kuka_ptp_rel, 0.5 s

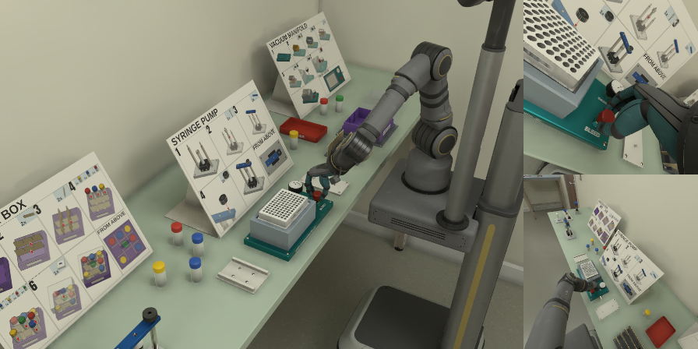R joints -57 9 13 118 -47 57 109, 288 313 58, -1 1 -100, 98 -21 -1, 21, tips 13 22 104, 19 55 105, 4 57 105. Torso joints 530. Base. Camera -202 1471 974, 41 -72 -56, -87 -50 -1

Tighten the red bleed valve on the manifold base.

PTP_REL {A1 -0.37, A2 16.81, A3 -4.87, A4 -24.79, A5 19.47, A6 26.93, A7 31.28}
GRIP(6.4)
